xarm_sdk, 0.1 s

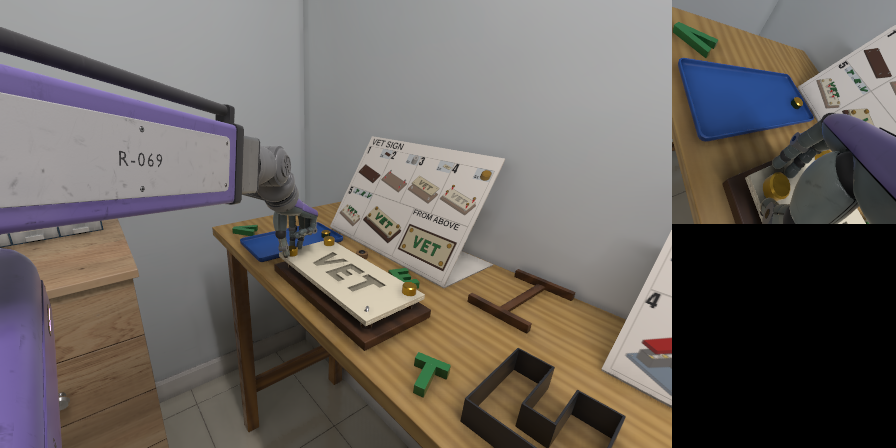R 549 373 67, 0 -1 -100, 85 52 -1, 31, tips 15 25 122, 24 71 123, 6 70 122, -9 31 78, -19 32 70. Base. Camera 186 -230 391, 59 73 -36, 78 -62 2
arm.set_servo_cartesian([548.5, 373.0, 67.0, -179.7, 0.3, 121.4])
arm.set_gripper_position(281)
arm.move_thumb(15.4, 24.6, 121.8)
arm.move_index(24.0, 70.6, 123.1)
arm.move_middle(5.9, 70.2, 122.5)
arm.move_ring(-8.5, 31.2, 78.0)
arm.move_little(-18.5, 32.2, 70.2)
base.move(0.0, 0.0, 0.0)

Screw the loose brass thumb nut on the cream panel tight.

arm.set_servo_cartesian([549.8, 373.2, 67.2, -180.2, -0.2, 131.4])
arm.set_gripper_position(217)
arm.move_thumb(15.4, 29.1, 121.8)
arm.move_index(24.0, 65.1, 123.1)
arm.move_middle(5.9, 65.7, 122.5)
arm.move_ring(-8.9, 30.7, 77.9)
arm.move_little(-18.1, 31.8, 70.3)
